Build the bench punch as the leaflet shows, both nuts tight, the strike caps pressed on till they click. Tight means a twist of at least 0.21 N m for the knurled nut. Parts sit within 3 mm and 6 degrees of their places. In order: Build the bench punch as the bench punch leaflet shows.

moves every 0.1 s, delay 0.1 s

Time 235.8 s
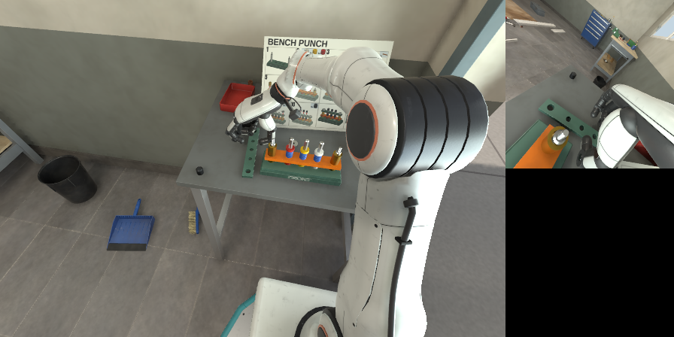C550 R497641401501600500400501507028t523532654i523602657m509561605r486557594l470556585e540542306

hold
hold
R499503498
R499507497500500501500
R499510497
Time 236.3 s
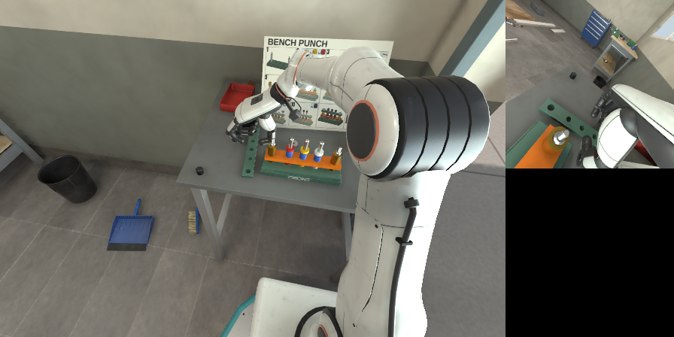C550 R497641400501600500400501507028t523532654i523602657m509561605r486557594l470556585e540542305

R500510498
R500509499
R501507499
R501505498
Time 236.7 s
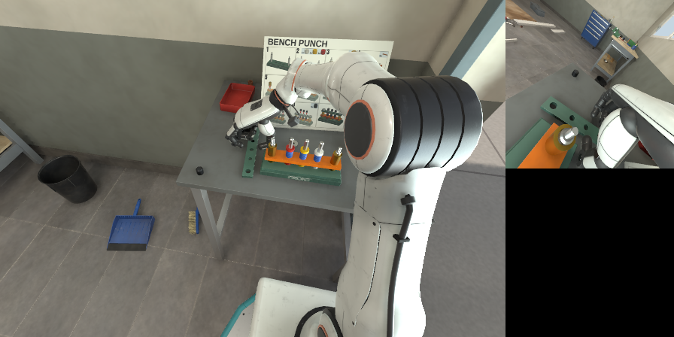C550 R496646400501600499400501507028t523532654i523602657m509561605r486557594l470556585e540543307

R501503498
R500501499
R500500499
hold
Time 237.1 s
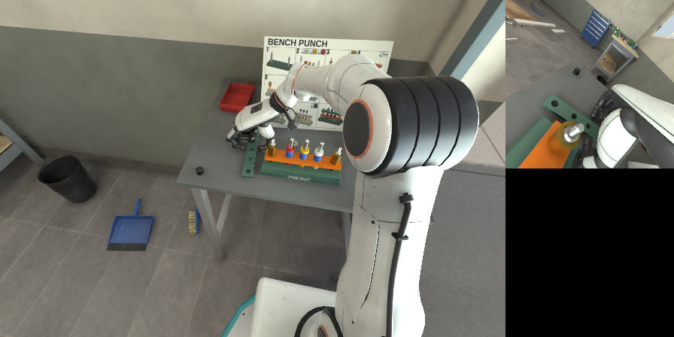C550 R496648400500600499400501507028t523532654i523602657m509561605r486557594l470556585e540543307

R501499499
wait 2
Rt501507500i501495499
hold
Ri501495500
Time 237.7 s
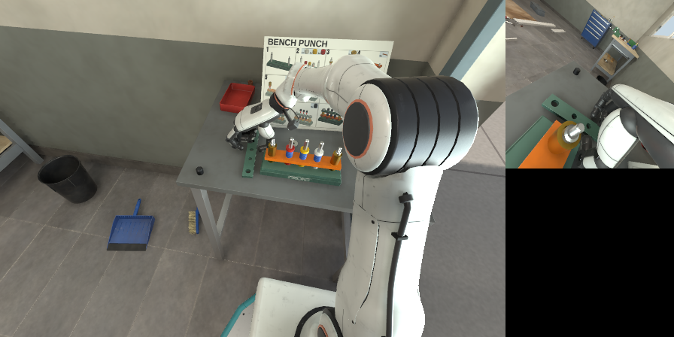C550 R496648400500600500400500507027t523533654i523601657m509561605r486557594l470556585e540543307

Ri500496500
Rt500497500i500496500
Ri500495500
Ri501496500
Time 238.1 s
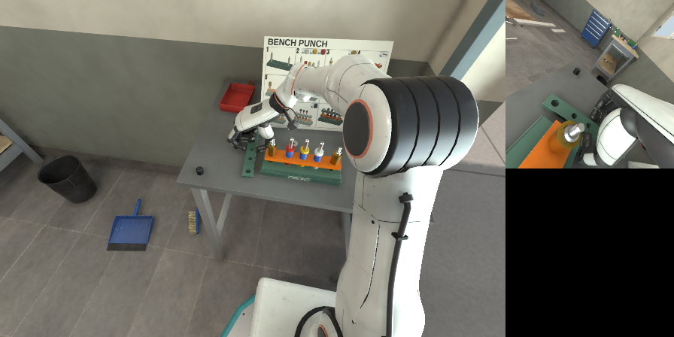C550 R496648400500600500400500507019t524537654i524594656m509561605r486557594l470556585e540543307

Ri501495500
Ri501495500
Rt501504500i500499500r500500499
Rt501511498i501494497m500500497r500500497l500500498
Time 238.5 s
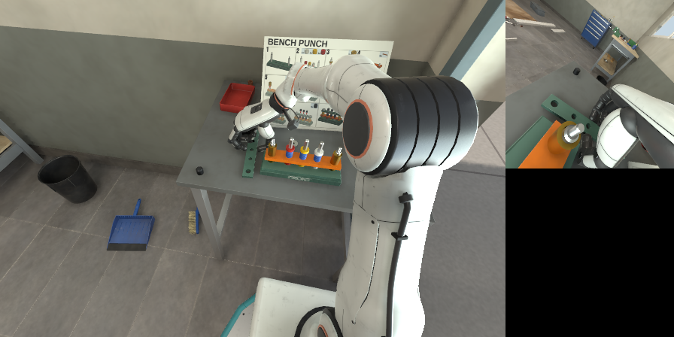C550 R496648400500600500400500507019t524535654i525589656m509561605r486557594l470556585e540543307

Rt502518494i502488493m500499495r500500496l500500496
Rt502521492i503482490r500500496l501501496
Rm500500495r500500496l501501496
Rt502521492i504481491m500500495r500500496l501501496
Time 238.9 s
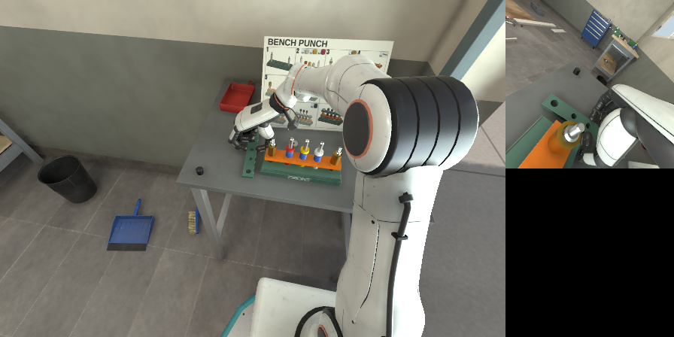C550 R496648400500600500400501507014t524540654i525589656m509561601r486557590l470556581e540543307

Rr500500496
Rm500500496r500501496l500501497
Ri502480490m500500496r500501496l500501497
hold
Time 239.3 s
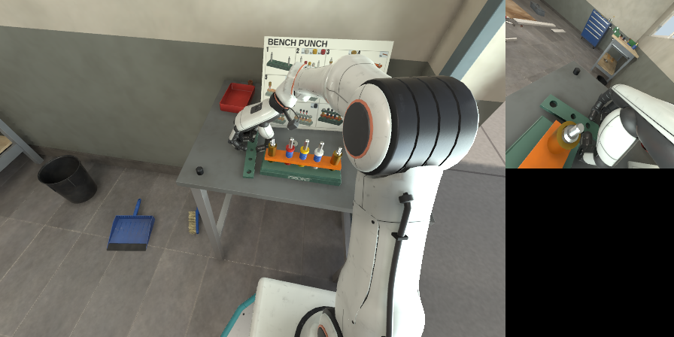C550 R496648400501600500400501507014t525540655i527589656m509561596r486557585l470557577e540543307

Rm500501496r499501496l500501497
hold
hold
Rm500502498r500502499l500501499
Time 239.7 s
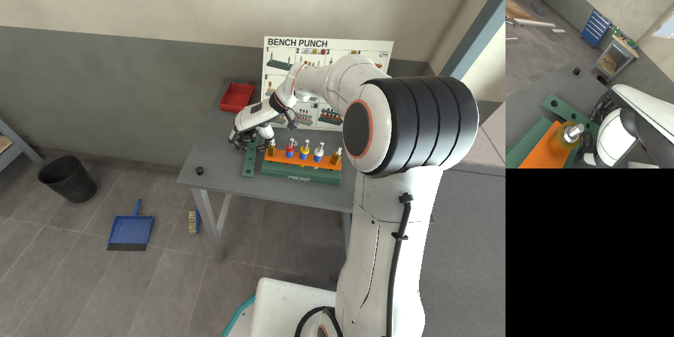C550 R496648400501600500400501507014t524540655i525589656m509562591r486558581l469559573e540543307

hold
hold
Rr499502499
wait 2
R501499499
R501497499
R501496499
R500495499
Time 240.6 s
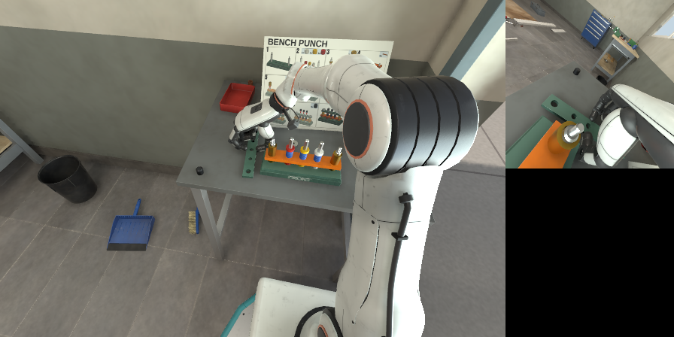C550 R496648400501600499400501506015t524540655i525589656m509564589r485561579l469560572e540543307

R500494499
R500494499
R501495499
R501495499
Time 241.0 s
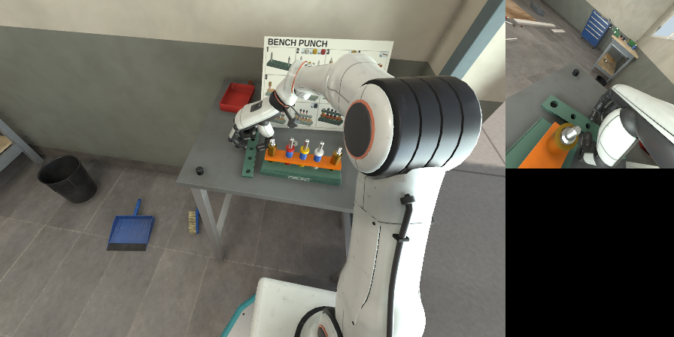C550 R496646400500600500400500507015t524540655i525589656m509564589r485561579l469560572e540543307

hold
hold
hold
R500491499
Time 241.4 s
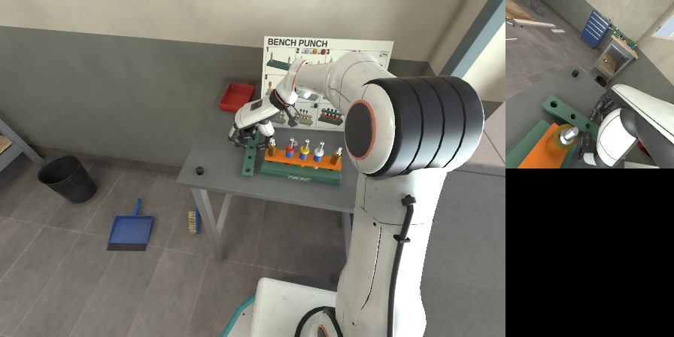C550 R496645400500600500400500507015t524540655i525589656m509564589r485561579l469560572e540543306

R500482500499500500500
R500474501498500499500
R499470501
R499466500498500500500
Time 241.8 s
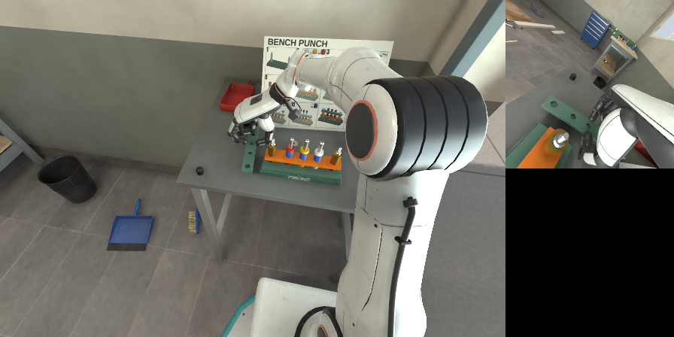C550 R496637400501600498400501507015t524540655i525589656m509564589r485561579l469560572e540542305

R499466500497500500500
R499467500498500499500
R499467500
R500466499499500500500
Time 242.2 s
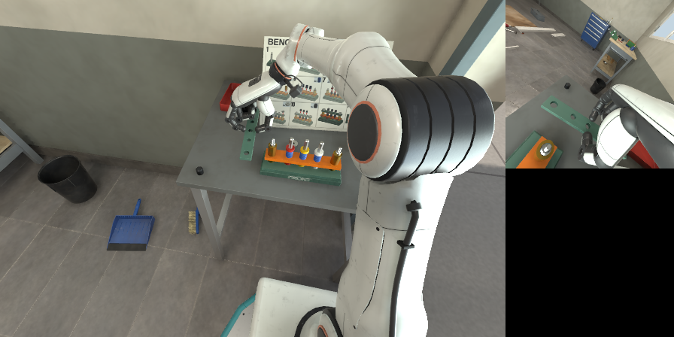C550 R495625401502600496400502507015t524540655i525589656m509564589r485561579l469560572e540541304

R502467498
R505471497500502500500
R508475495500504500500
R510483494499508500500
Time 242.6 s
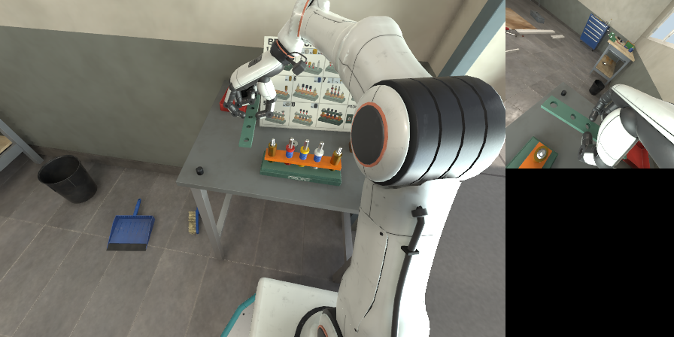C550 R496610400502600495400502509015t524540655i525589656m509564589r485561579l469560572e540539300

R510491493499513500500
R511496492500515500500t501521490
R513496492501515500500
R514498492500514500500
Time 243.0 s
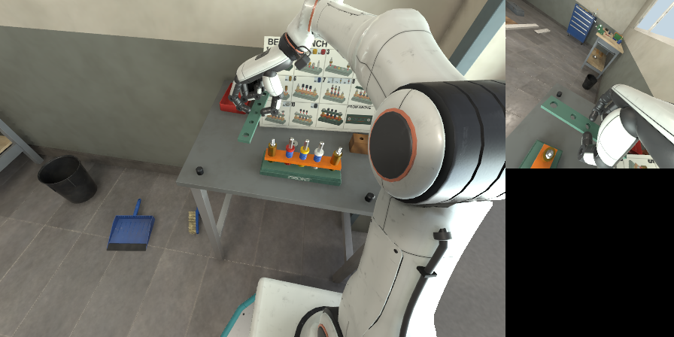C550 R501607397501600494404502528015t524540655i525589656m509564589r485561579l469560572e542535291

R514499492500514500500
R514499492501515500500
R514497491501515500500
R514498491500515499500
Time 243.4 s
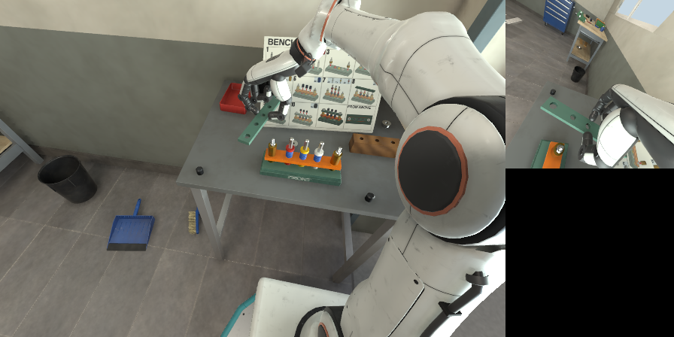C550 R506607395499600494411502546015t524540655i525589656m509564589r485561579l469560572e543533283

R514498492500514499500
R514498492500514500500
R514498492500515500500
R514499492500515499500
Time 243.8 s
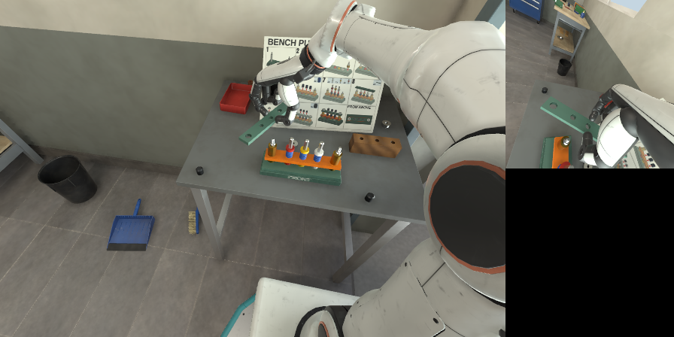C550 R513607392497600494426502567015t523540655i525589656m509564589r485561579l469560572e544531271

R514499492500514499500
R514498492501514499500
R514498492501514499500
R513498491500514500500
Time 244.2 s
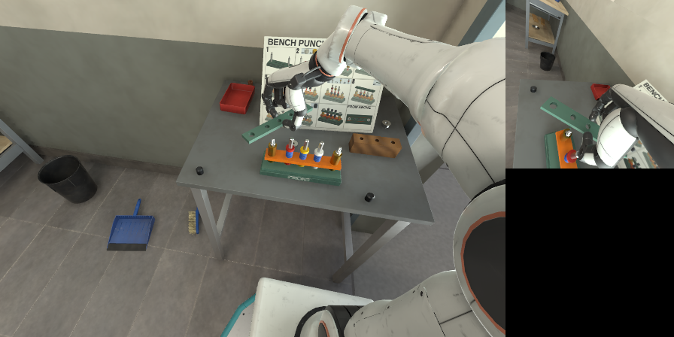C550 R519607389497600495440502580015t523540655i525589656m509564589r485561579l469560572e544530264

R514499492500515500500
R514499492500515499500
R514498492500514499500
R514498492500514499500
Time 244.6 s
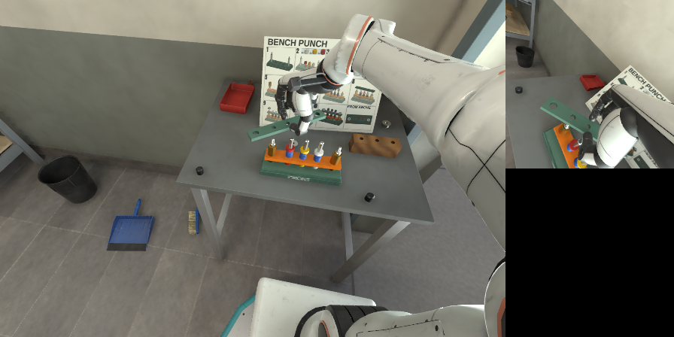C549 R525607386495600496460502592015t523540655i525589656m509564589r485561579l469560572e544531256

R514499492500515499500
R513499493500515499500
R513498493500514499500
R513499492499514499500
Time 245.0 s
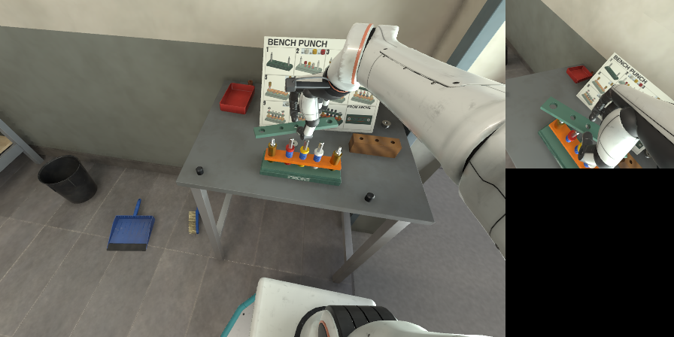C549 R531607383494600497482502598015t523540655i525589656m509564589r485561579l469560572e544531249

R512499493499514499500
R511500494500514499500
R510502494500514499500
R508507495499509499500
